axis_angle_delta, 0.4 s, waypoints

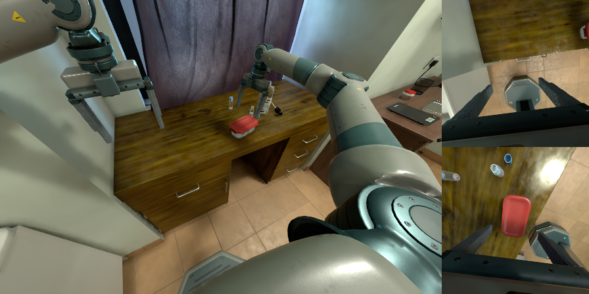R 684 -463 918, -3 21 -98, -98 -21 -1, 128. L 521 39 1084, 0 0 -100, 0 -100 0, 128. Camera 128 -37 1352, 62 -30 -73, -44 -90 0

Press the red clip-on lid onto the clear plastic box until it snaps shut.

right position: -1.3 -0.1 4.2; rotation: 0.08 0.97 0.23 0.1
left position: 0.0 0.0 0.0
